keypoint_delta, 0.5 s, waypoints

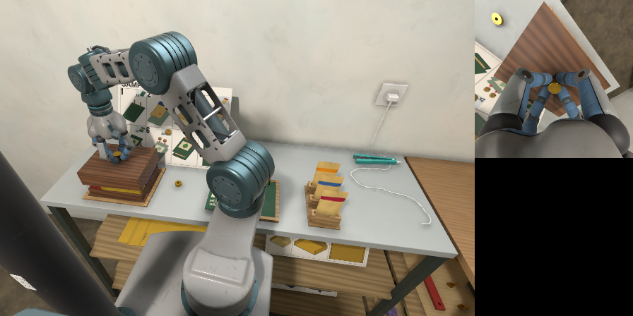R -366 533 624, 0 100 0, -99 0 13, 19, tips 0 -17 157, 19 0 157, 0 21 157, -19 0 157. Base. Camera 662, 2 65 76, 100 -3 0

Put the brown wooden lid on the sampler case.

R503518497482501503511500500t500518490i470502481m500469481r529502482 B500500500
